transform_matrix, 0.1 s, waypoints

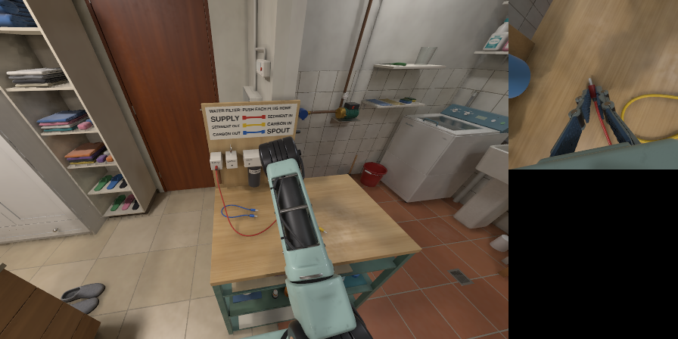R 667 -190 24, 28 -34 -90, -77 -63 0, 14. Base. Head -9 35. Camera 7 122 743, 80 -12 -58, -15 -99 0
matrix: 0.571 -0.773 0.276 0.667 -0.696 -0.634 -0.337 -0.190 0.435 0.000 -0.900 0.024; gripper: 0.014
base: 0.000 0.000 0.000
head: -0.151 0.620

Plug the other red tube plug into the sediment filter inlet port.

matrix: 0.643 -0.698 0.315 0.662 -0.628 -0.716 -0.306 -0.188 0.439 -0.001 -0.899 0.080; gripper: 0.000
head: -0.150 0.604
